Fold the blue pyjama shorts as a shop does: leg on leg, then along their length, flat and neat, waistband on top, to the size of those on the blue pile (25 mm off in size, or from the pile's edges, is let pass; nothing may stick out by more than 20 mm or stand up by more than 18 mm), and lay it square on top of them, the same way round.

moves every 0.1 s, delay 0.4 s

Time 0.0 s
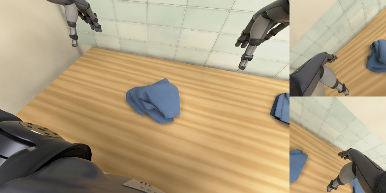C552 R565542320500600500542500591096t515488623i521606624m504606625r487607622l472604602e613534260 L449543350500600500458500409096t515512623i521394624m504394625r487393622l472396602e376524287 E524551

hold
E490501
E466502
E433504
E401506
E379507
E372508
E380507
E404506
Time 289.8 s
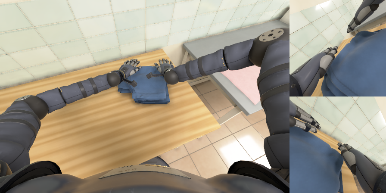C558 R526637375500597526500474597029t555604574i527643597m504653602r483645597l460622586e581544312 L480640377514593534465537414029t555396574i527357597m504347602r482355598l460377585e400588293 E500557

R510500500e512508493 L510500500
R503500500l500501499
hold
hold
Rl499502498
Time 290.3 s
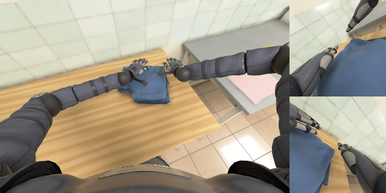C558 R538635375500597523499477597030t555604574i527643597m504653602r483645597l460623586e595547305 L492639378513593534465537414029t556396574i527356597m504347602r482355598l460377585e409590297 E500557

hold
L500501500
L501504500
L502508500
L503512500500499500500
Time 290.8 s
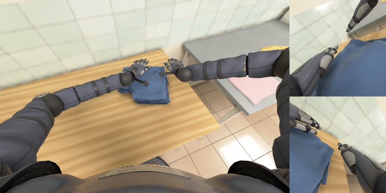C558 R539636375500597523499477597030t555604574i527643597m504653602r483645597l460623585e596549305 L493640378513593534465537414029t556396574i527356597m504347602r482355598l460377585e411591297 E500557

L503515500
L503516500
L504514501
L503512500
L502508500501500499500
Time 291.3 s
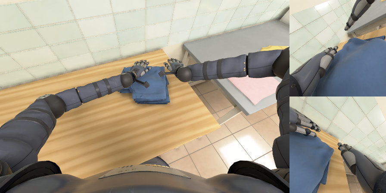C558 R539636375500597523500477597030t555604574i527643597m504653602r483645597l460623585e596549305 L493644378513593534465537414029t556396574i527356597m504347602r482355598l460377585e412593296 E500557

hold
hold
hold
hold
hold
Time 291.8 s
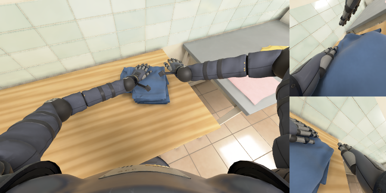C558 R539636375500597523500477597030t555604574i527643597m504653602r483645597l460623585e596549305 L495651378514593535466537414029t556396574i527356597m504347602r482355598l460377585e416597294 E500557

L499501499
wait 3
L500501500
L500503500
L500504499
L500503499
L500503500
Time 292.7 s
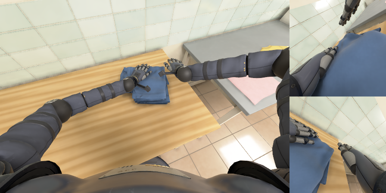C558 R539636375500597523500477597030t555604574i527643597m504653602r483645597l460623585e596549305 L495651378514593535466538414029t556396574i527356597m504347602r482355598l460377585e416597294 E500557

L500503500
L500503500
L500503499
L499504499i500501501
hold
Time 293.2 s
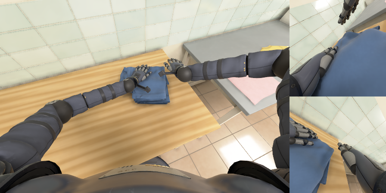C558 R539636375500597523500477597030t555604574i527643597m504653602r483645597l460623585e596549305 L495653378514593535466538414029t556396574i527356596m504347602r482355598l460377585e416598294 E500557

L500504500
L500505499i501502502
hold
Lm500500501
Li500502502
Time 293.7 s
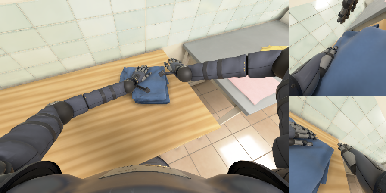C558 R539636375500597523500477597030t555604574i527643597m504653602r483645597l460623585e596549305 L495654378514593535466538414030t556396574i526356596m504347602r482355598l460377585e417599293 E500557

hold
L500503500499500501500m500501501
Li500501502m501500500
L500498499m501500500
L500491499t500500499
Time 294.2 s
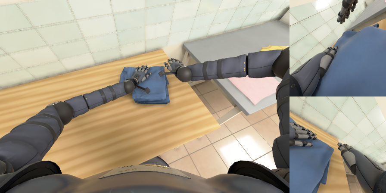C558 R539636375500597523500477597030t555604574i527643597m504653602r483645597l460623585e596549305 L495654378514592535466538414030t556396574i527357596m504345600r482355597l460377585e417599293 E500557

L500484500m500500499
L500477500499500501500i500500499
L497476498t500500501i500499499m500499498
L495479495i500499498m500499498
L489482491499500501500i500499499m500498497
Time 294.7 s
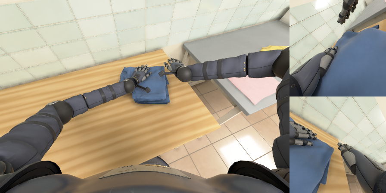C558 R539636375500597523500477597030t555604574i527643597m504653602r483645597l460623585e596549305 L495653378514593535466537414029t555396574i527357598m505346601r482355598l460377585e416598293 E500557

L483484487
L479487484498500500500t501500500e473489494
L478489482498500500500m500497497
L479492482
L480496482498500501500m500497496
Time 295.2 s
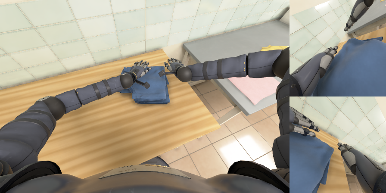C558 R539636375500597523500477597030t555604574i527643597m504653602r483645597l460623585e596549305 L492641375512593533466536413028t556396575i527357597m505349605r482355598l460377585e410593295 E500557

L482498482498499501500t499500500m500498497
L483499481m500500499
L483499480499499500500m500501501
L484499480498499500500m500501501
L484499479498499501500e484493488
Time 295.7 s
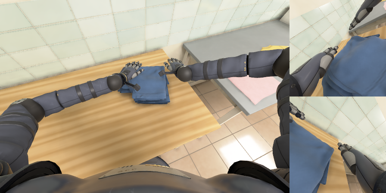C558 R539635375500597523500477597030t555604574i527643597m504653602r483645597l460623585e596548305 L480635366512594531465533412030t556396575i527356597m505346602r482355598l460377585e396588289 E500557

L484500479499499501500e484493487
L487500482499499500500
L491500486
L495500492
hold
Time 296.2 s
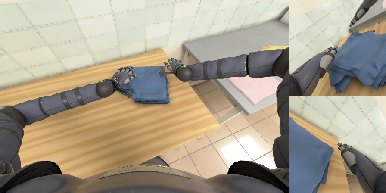C558 R539635375500597523500477597030t555604574i527643597m504653602r483645597l460623585e596548305 L471635355510595529467531411030t555396575i527356597m505347602r482355598l460377585e386586281 E500557

hold
hold
hold
L503500497500503500500
L507500493501506500500
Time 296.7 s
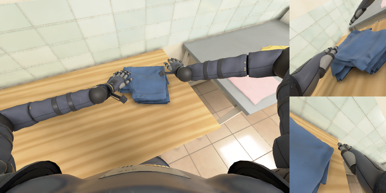C558 R539635375500597523500477597030t555604574i527643597m504653602r483645597l460623585e596548305 L467635348510595529468530410030t555396575i527356597m505347602r482355598l460377585e382585277 E500557

L510500490502510499500
L512501488502513498500
L513501488503514498500
L513500489503514498500
L513501490502514498500
L512501491502514498500
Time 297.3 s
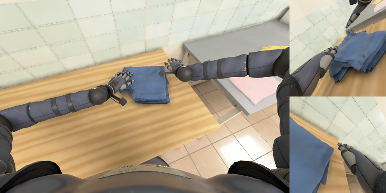C558 R539635375500597523500477597030t555604574i527643597m504653602r483645597l460623585e596548305 L470635346513595529460532414030t555396575i527356597m505347602r482355598l460377585e381585276 E500557

L512501493503514497500
L512502495502514497500
L513502496501514498500
L513503497501514498500
L514504498501514498500
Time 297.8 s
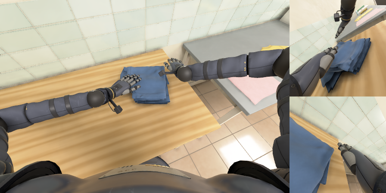C558 R539635375500597523500477597030t555604574i527643597m504653602r483645597l460623585e596548305 L477635340524593529440537430030t555396575i527356597m505347602r482355598l460377585e379582276 E500557

L515505499501514498500
L514506499501514497500
L513507500501514497500
L512508500501514498500
L510509500501514498500
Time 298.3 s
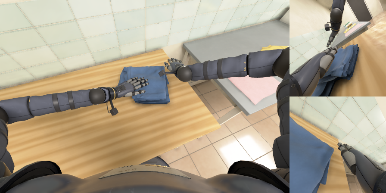C558 R539635375500597523500477597030t555604574i527643597m504653602r483645597l460623585e596548305 L485637337535591523425542450030t555396575i527356597m505347602r482355598l460377585e381577282 E500557

L506510500500512498500
L503513501500510499500
L502519500500506500500
L502524499
L501523499
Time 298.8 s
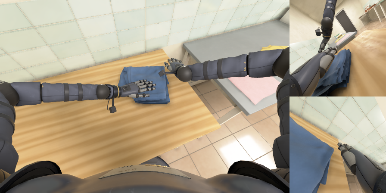C558 R539635375500597523500477597030t555604574i527643597m504653602r483645597l460623585e596548305 L492641337545588515416547473030t555396575i527356597m505347602r482355598l460377585e390569295 E500557

L500517500
L501509500
hold
hold
L499500500
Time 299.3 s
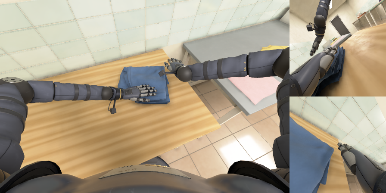C558 R539635375500597523500477597030t555604574i527643597m504653602r483645597l460623585e596548305 L494651337547588510414548481030t555396575i527356597m505347602r482355598l460377585e396573298 E500557

hold
L500502500
L500504500
L500504500
L500503500
L500503500
L500504499
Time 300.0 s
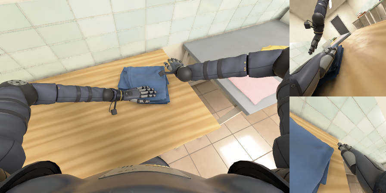C558 R539635375500597523500477597030t555604574i527643597m504653602r483645597l460623585e596548305 L494654337547588510414548481030t555396575i527356597m505347602r482355598l460377585e397575298 E500557

L500505499
L500505500
L500506500
Li500502502
hold
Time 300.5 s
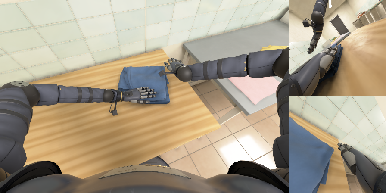C558 R539635375500597523500477597030t555604574i527643597m504653602r483645597l460623585e596548305 L494656337547588510414548481030t555396575i527356596m505347602r482355598l460377585e398576298 E500557

Lm500502502
Li500503503l500501502
Li500503504
Lm500502503l500502502
L501504498r500501501l500501501
L503504497i500504504
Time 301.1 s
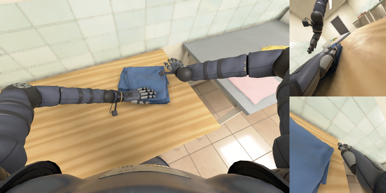C558 R539635375500597523500477597030t555604574i527643597m504653602r483645597l460623585e596548305 L494657337548587511415549481031t555396575i527355595m505346601r482355597l460376584e398578298 E500557

L505504496l500502501
L506504495i501504504m500502502l500502502
L506504495
L505504495
L504503496i502503504r501501501
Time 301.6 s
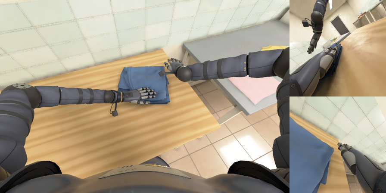C558 R539635375500597523500477597030t555604574i527643597m504653602r483645597l460623585e596548305 L494657337548587511415549481030t555396575i526356596m504346601r482355597l460377585e398578297 E500557

hold
L502504498i502503504m501502502
Lm502502502r501501500
L502503498
L501497498
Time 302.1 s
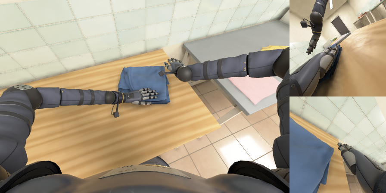C558 R539635375500597523500477597030t555604574i527643597m504653602r483645597l460623585e596548305 L496657336548587511415550480030t555396575i526356596m503347602r482355598l460378585e398579297 E500557

L501491498
L501483499500501502500r500500501l501500500
L501477501501501502500i501501501m500499500l500499499
L501477506500500502500i499498498m499499499
L502479513500499502500i499497497m499499499r500499499
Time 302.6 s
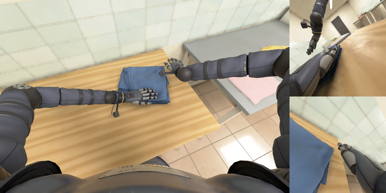C558 R539635375500597523500477597030t555604574i527643597m504653602r483645597l460623585e596548305 L496656335548587510415549480029t555396575i527358599m505348603r483356598l460378586e398578297 E500557

L504484519500498501500m499498497
L505489524499498501500i500499498m500497496
L504494525499498501500i500498498m500497496
L503497525500498501500
L502500525500498501500i500499498
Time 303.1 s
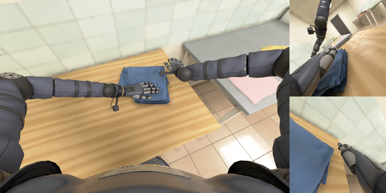C558 R539635375500597523500477597030t555604574i527643597m504653602r483645597l460623585e596548305 L497645339545589511414546480028t555396575i527357598m504349606r483356598l460377585e397569300 E500557

L501500525500498501500i500498498
L501501521
L501501515i500499498
L501500507i500498498
L500499502
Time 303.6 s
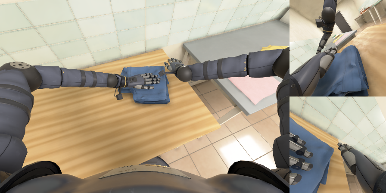C558 R539635375500597523500477597030t555604574i527643597m504653602r483645597l460623585e596548305 L499643353543590512414544476028t555396575i527357598m504349605r483355597l460377585e405564306 E500557

Li500499498
L500500500i500498498
hold
L505502501500499500500i500499498
L509504502i500498498
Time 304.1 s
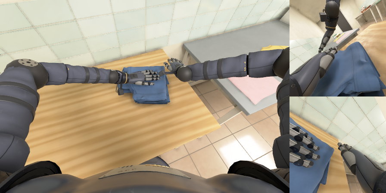C558 R539635375500597523500477597030t555604574i527643597m504653602r483645597l460623585e596548305 L499643359543590512414544476028t555396575i527356597m504349606r483355597l460377585e409563308 E500557

L511508503
L512512503500499499500i500499498
L509515502i500498498
L504516502
L502514501i500499498
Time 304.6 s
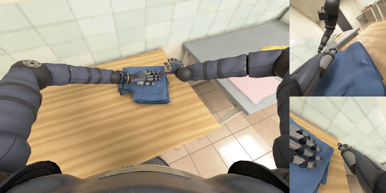C558 R539635375500597523500477597030t555604574i527643597m504653602r483645597l460623585e596548305 L502644359543590513414544475028t555396575i527357598m504349606r483355597l460377585e411565309 E500557

L501512500i500498498
L500507500
Li500499498
Li501498498
Lm500496495
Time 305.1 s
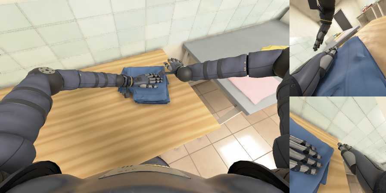C558 R539635375500597523500477597030t555604574i527643597m504653602r483645597l460623585e596548305 L505651360543589513415545474028t555396575i526357597m504349606r483355597l460377585e417572309 E500557

Li501499498m500496494
Li500498498m500496494
L500502500
L500505500i500499498m500498498
L500506500i500498498
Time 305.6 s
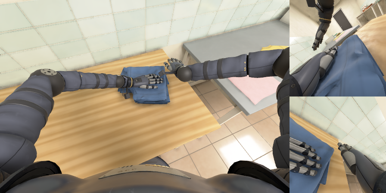C558 R539635375500597523500477597030t555604574i527643597m504653602r483645597l460623585e596548305 L505653360543589513415545474029t555396575i527357598m504349605r483355597l460377585e417573309 E500557

L500506500m500498497
L500506499i500499498m500498497
L500506499i500498497m500499498
L500506500i501498497m500501501r499501501
L500506500i501498497
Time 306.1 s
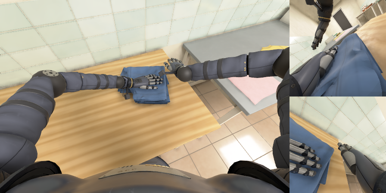C558 R539635375500597523500477597030t555604574i527643597m504653602r483645597l460623585e596548305 L505655361543589513415545474029t555396575i526357598m504346602r483355597l460377585e418574308 E500557

L500506499i501498496r499501502
L500507499i501498496
Li501498496m500501501r500502502
Lt501500500i501498495r500502502
Li501497494r500502502l501501501
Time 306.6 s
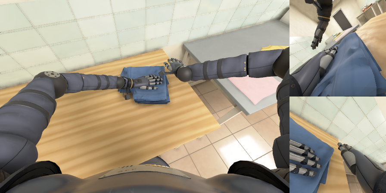C558 R539635375500597523500477597030t555604574i527643597m504653602r483645597l460623585e596548305 L505656361544589513415546475030t555396574i527356596m504346601r482354596l460377585e419575308 E500557

Li501497493m500501501
Li501496492
L499503499m500501502
L499494499i500502502r500503503
L499486500i499506509l500501502
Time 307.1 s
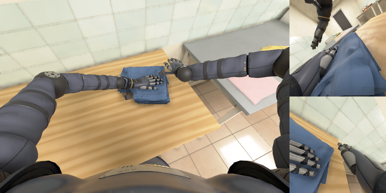C558 R539635375500597523500477597030t555604574i527643597m504653602r483645597l460623585e596548305 L505656361544589513415546475031t556396574i527354594m504346601r482354596l460377585e419576308 E500557

L497479500t499500500i499506510m500501500l500501501
L492478500500499500500r500499499l499500500
L484485499500497501500i500501501m500499499r500498498
L477493498499495501500
L468496497499494500500i500499499
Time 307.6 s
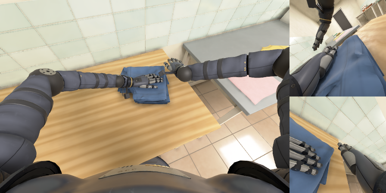C558 R539635375500597523500477597030t555604574i527643597m504653602r483645597l460623585e596548304 L505651360543589513414545474030t556396574i527355594m504347603r482357599l461377586e417573308 E500557

L461498496500493500500m500500499
L458498496500493500500m500499498
L460498496500494500500
L466499496500494501500m500499498
L474503496499495501500m500498497
